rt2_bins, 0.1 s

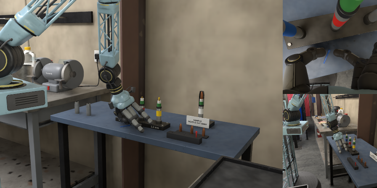R 581 -128 15, 37 -6 -93, -4 -100 5, 20, tips 0 -23 158, 30 125 157, 0 20 160, -30 122 159. Camera -339 -1160 449, 68 70 -20, 72 -69 0

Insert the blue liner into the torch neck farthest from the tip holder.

0 128 128 126 127 129 128 225 128 129 128 128 127 129 128 127 128 128 128 128
